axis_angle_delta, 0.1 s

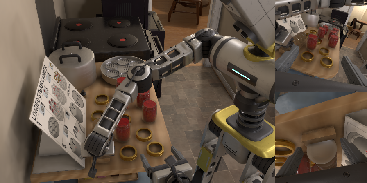R 527 -232 43, -27 -51 -82, 88 -47 0, 83. L 423 -10 177, -25 -95 -17, -97 26 0, 94. Base. Camera 840 491 891, -45 -67 -59, -83 55 1

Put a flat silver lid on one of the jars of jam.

right gripper: 6.0
base: 0.0 0.0 0.0
